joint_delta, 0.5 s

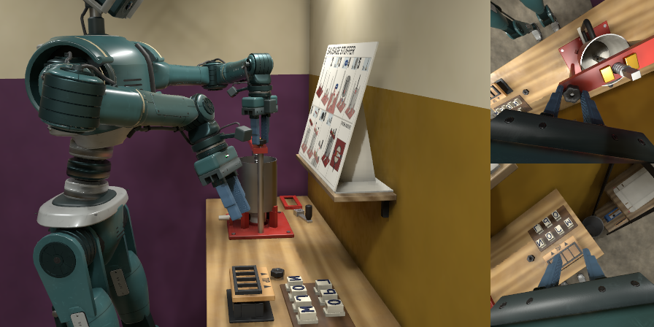R joints 87 70 -100 137 -126 79 85, 392 -266 1026, 41 -10 -91, -23 -97 0, 40. L joints 83 57 -77 118 -90 97 29, 400 227 1087, 1 -1 -100, 52 85 -1, 34. Torso joints 497. Base. Camera 504 -1284 1326, -10 98 -20, 100 9 -1

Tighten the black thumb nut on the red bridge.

L500500500500500500501491 B500500500
